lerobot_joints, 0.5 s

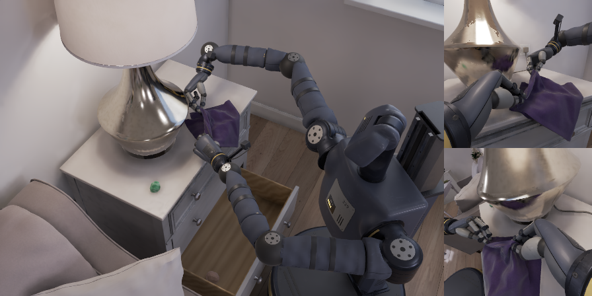R joints 35 99 -40 68 -28 80 163, 406 -557 804, -11 74 -66, 99 5 -11, 0, tips 18 42 124, 25 52 126, 6 46 124, -10 43 56, -22 42 51. L joints 86 -20 -97 69 21 -12 107, 410 -429 773, -21 -75 -63, -62 60 -51, 0, tips 14 -41 126, 25 -48 125, 6 -51 127, -10 -43 56, -22 -42 51. Torso joints 392. Camera 692 661 2007, -19 -63 -75, -96 28 1
{"right_j1.pos": 35.5, "right_j2.pos": 99.4, "right_j3.pos": -40.1, "right_j4.pos": 67.7, "right_j5.pos": -27.9, "right_j6.pos": 80.4, "right_j7.pos": 163.1, "right_grip.pos": 0, "right_thumb_x.pos": 17.6, "right_thumb_y.pos": 42.5, "right_thumb_z.pos": 123.5, "right_index_x.pos": 25.4, "right_index_y.pos": 52.1, "right_index_z.pos": 126.2, "right_middle_x.pos": 5.6, "right_middle_y.pos": 45.9, "right_middle_z.pos": 123.8, "right_ring_x.pos": -9.9, "right_ring_y.pos": 43.0, "right_ring_z.pos": 55.9, "right_little_x.pos": -22.0, "right_little_y.pos": 42.0, "right_little_z.pos": 51.0, "left_j1.pos": 86.4, "left_j2.pos": -20.3, "left_j3.pos": -97.3, "left_j4.pos": 68.5, "left_j5.pos": 20.9, "left_j6.pos": -11.8, "left_j7.pos": 106.8, "left_grip.pos": 0, "left_thumb_x.pos": 13.9, "left_thumb_y.pos": -41.1, "left_thumb_z.pos": 125.7, "left_index_x.pos": 25.2, "left_index_y.pos": -47.9, "left_index_z.pos": 124.9, "left_middle_x.pos": 6.3, "left_middle_y.pos": -51.1, "left_middle_z.pos": 127.2, "left_ring_x.pos": -10.1, "left_ring_y.pos": -42.6, "left_ring_z.pos": 55.6, "left_little_x.pos": -21.9, "left_little_y.pos": -41.8, "left_little_z.pos": 50.9, "t1.pos": 392.4}

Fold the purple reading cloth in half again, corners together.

{"right_j1.pos": 35.1, "right_j2.pos": 97.9, "right_j3.pos": -38.4, "right_j4.pos": 65.6, "right_j5.pos": -28.5, "right_j6.pos": 82.7, "right_j7.pos": 164.7, "right_grip.pos": 0, "right_thumb_x.pos": 19.6, "right_thumb_y.pos": 72.1, "right_thumb_z.pos": 107.7, "right_index_x.pos": 17.9, "right_index_y.pos": 32.8, "right_index_z.pos": 117.6, "right_middle_x.pos": 4.6, "right_middle_y.pos": 33.7, "right_middle_z.pos": 116.0, "right_ring_x.pos": -10.0, "right_ring_y.pos": 43.1, "right_ring_z.pos": 55.5, "right_little_x.pos": -21.6, "right_little_y.pos": 42.0, "right_little_z.pos": 51.1, "left_j1.pos": 85.8, "left_j2.pos": -20.0, "left_j3.pos": -97.1, "left_j4.pos": 68.7, "left_j5.pos": 20.0, "left_j6.pos": -11.9, "left_j7.pos": 106.3, "left_grip.pos": 0, "left_thumb_x.pos": 19.8, "left_thumb_y.pos": -80.4, "left_thumb_z.pos": 106.3, "left_index_x.pos": 17.7, "left_index_y.pos": -31.2, "left_index_z.pos": 116.4, "left_middle_x.pos": 4.0, "left_middle_y.pos": -30.0, "left_middle_z.pos": 114.1, "left_ring_x.pos": -10.6, "left_ring_y.pos": -42.1, "left_ring_z.pos": 55.7, "left_little_x.pos": -21.3, "left_little_y.pos": -41.0, "left_little_z.pos": 51.3, "t1.pos": 392.4}
